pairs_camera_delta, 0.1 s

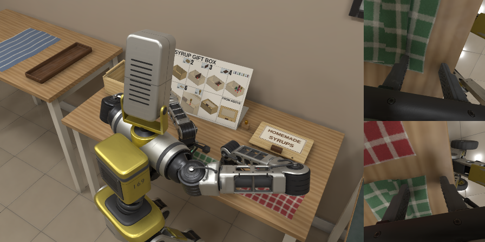R 181 262 1392, 1 74 68, -55 57 -62, 50. L 20 193 1471, 0 74 67, -54 56 -62, 50. Base. Camera 1150, 0 -74 -67

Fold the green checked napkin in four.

R: position x=+2 y=-9 z=-3 rotation rx=-0.1 ry=+0.0 rz=+0.0 | L: position x=+3 y=-9 z=-3 | base forward=+0 left=+0 turn_left=+0.0
